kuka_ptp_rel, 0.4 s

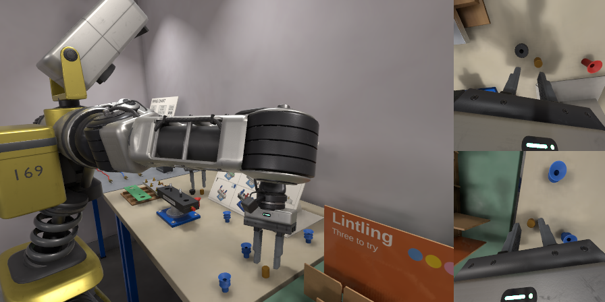R joints 102 79 -123 118 -92 83 -156, 292 -367 42, -25 -7 -97, -26 97 0, 36. L joints 100 24 -124 77 108 -64 105, 521 156 51, -1 0 -100, 87 -50 0, 36. Torso joints 408. Base. Camera -137 -681 405, 70 69 -20, 70 -71 -5

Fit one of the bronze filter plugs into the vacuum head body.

L: PTP_REL {A1 -1.35, A2 -0.35, A3 -0.04, A4 -1.11, A5 -0.49, A6 0.71, A7 -0.16}
